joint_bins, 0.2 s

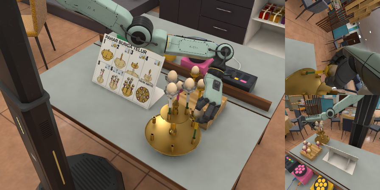R joints 50 52 32 -46 -102 70, 351 -561 256, -41 27 -87, -66 -74 8, 49, tips 21 20 148, 31 86 150, 8 90 150, -13 52 68. Torso joints 837. Base. Camera -371 -978 1060, 52 54 -66, 72 -69 0

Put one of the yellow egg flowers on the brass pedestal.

128 127 130 128 127 127 74 128 128 128 128 128 128 128 128 128 128 128 128 128 128 128 128
